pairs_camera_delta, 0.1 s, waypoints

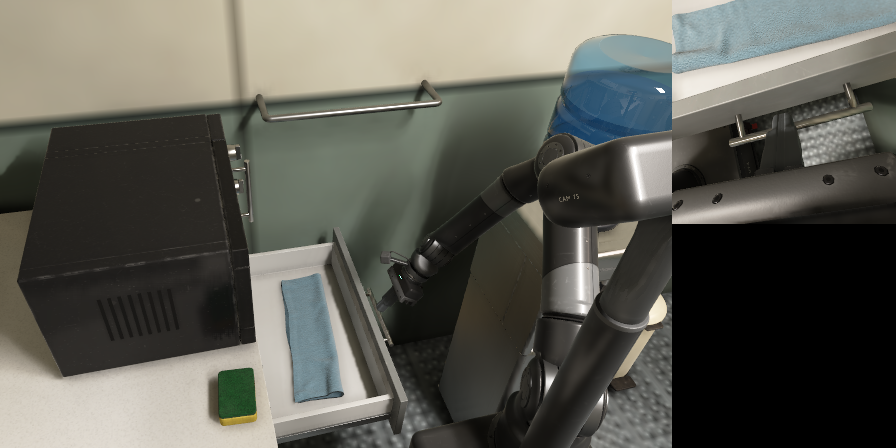R 121 216 1466, -58 69 44, -21 -64 74, 0. Camera 1824, 4 -76 -65

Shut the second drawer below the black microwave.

position x=-6 y=+1 z=-1 grip=+1
